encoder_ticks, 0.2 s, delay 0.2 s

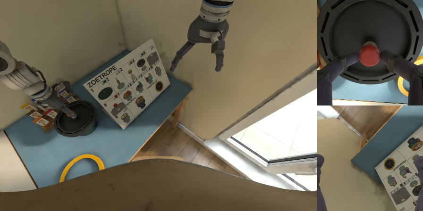R joints 124 8 -103 87 -84 33 77, 392 -118 1104, 0 0 -100, 0 100 0, 126, tips 0 -74 146, 0 74 147. L joints 106 57 -128 108 -64 0 -165, 342 403 883, 0 0 -100, -54 -84 0, 27, tips 0 21 146, 0 -23 146. Torso joints 535. Base. Camera 87 2 1387, 50 0 -86, 0 -100 0
3457,2141,876,3041,1091,2422,2924,126,0,-74,146,0,74,147,3259,2701,589,3278,1325,2051,175,27,0,21,146,0,-23,146,535,0,0,2048

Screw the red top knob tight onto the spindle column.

3456,2142,876,3041,1091,2422,2924,126,0,-74,146,0,74,147,3257,2700,590,3275,1325,2053,177,41,0,29,146,0,-29,146,535,0,0,2048
